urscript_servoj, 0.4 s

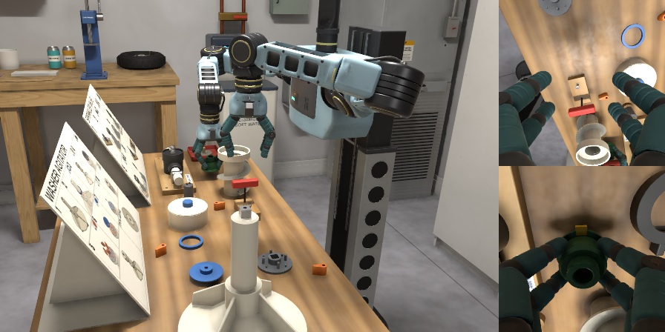R joints 90 38 -101 118 -95 80 81, 380 -91 50, 0 0 -100, -100 0 0, 27, tips 19 -21 130, 19 22 131, -19 22 131, -19 -20 131. L joints 144 75 -125 123 -69 98 31, 370 300 229, 0 -1 -100, 97 -25 0, 59, tips 19 38 131, 19 -38 131, -19 -38 131, -19 38 131. Torso joints 622. Base. Camera 636 1230 568, -26 -89 -37, -96 27 2
servoj([1.5731, 0.6595, -1.7642, 2.0664, -1.6611, 1.4027, 1.4174]) # right
rq_move(193) # right
set_thumb([0.019, -0.021, 0.130]) # right
set_index([0.019, 0.022, 0.131]) # right
set_middle([-0.019, 0.022, 0.131]) # right
set_ring([-0.019, -0.020, 0.131]) # right
servoj([2.5163, 1.3065, -2.1790, 2.1441, -1.2116, 1.7116, 0.5357]) # left
rq_move(120) # left
set_thumb([0.019, 0.038, 0.131]) # left
set_index([0.019, -0.038, 0.131]) # left
set_middle([-0.019, -0.038, 0.131]) # left
set_ring([-0.019, 0.038, 0.131]) # left
set_torso([0.622])
set_base([0.000, 0.000, 0.0000])

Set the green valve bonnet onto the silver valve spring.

servoj([1.6777, 0.6747, -1.6509, 1.9958, -1.5002, 1.5258, 1.3418]) # right
rq_move(229) # right
set_thumb([0.018, -0.003, 0.124]) # right
set_index([0.019, -0.007, 0.118]) # right
set_middle([-0.019, -0.007, 0.119]) # right
set_ring([-0.019, 0.007, 0.119]) # right
rq_move(119) # left
set_thumb([0.019, 0.037, 0.131]) # left
set_index([0.019, -0.037, 0.131]) # left
set_middle([-0.019, -0.037, 0.131]) # left
set_ring([-0.019, 0.037, 0.131]) # left
